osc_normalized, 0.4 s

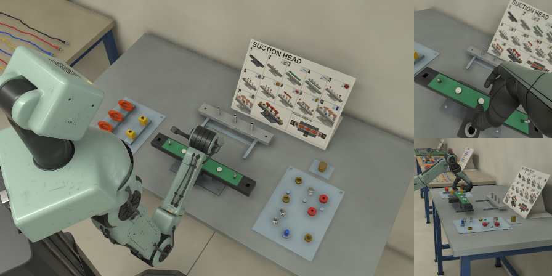R 409 288 114, -29 13 -95, 84 50 -19, 33, tips 22 21 132, 22 94 136, 8 52 94, -13 48 79. Base. Camera 104 -464 1326, 24 54 -81, 89 -45 -4

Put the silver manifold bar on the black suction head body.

[0.000, 0.000, 0.000, 0.000, 0.000, 0.000, -0.98, -0.017, -0.184, 0.058, 0.051, 0.162, 0.047, 0.006, 0.404, 0.288, 0.000, 0.000, 0.000, 0.000, 0.000, 0.000]
